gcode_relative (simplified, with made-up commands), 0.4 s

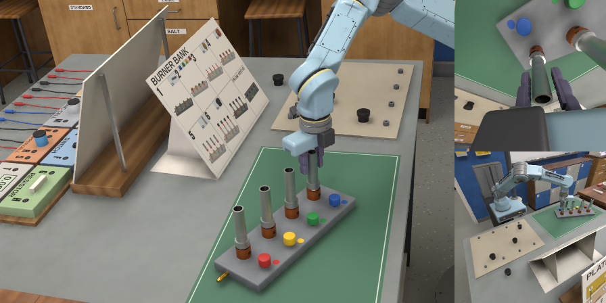R 495 385 111, 0 0 -100, 62 79 0, 31. Base. Camera 257 1522 860, 31 -80 -52, -95 -30 -11

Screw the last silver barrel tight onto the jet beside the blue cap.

G91 G1 X3.4 Y0.8 Z0.0 A0.0 B0.0 C10.8 S31.3
